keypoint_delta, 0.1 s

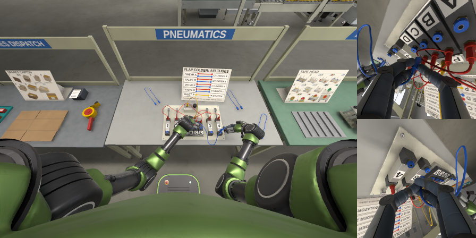R 350 813 387, -59 76 29, -68 -27 -68, 0, tips 0 -2 142, 12 5 145, -12 3 144. L 139 812 423, 62 76 21, -59 27 76, 2, tips 0 10 144, 12 -11 147, -12 -8 146. Base. Head 0 60. Camera 937, 0 87 50, 100 0 0

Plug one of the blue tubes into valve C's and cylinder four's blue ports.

R500500500t500501500i500498500m500501500 L500500500502499496497501503t500484492i500515493m500511495
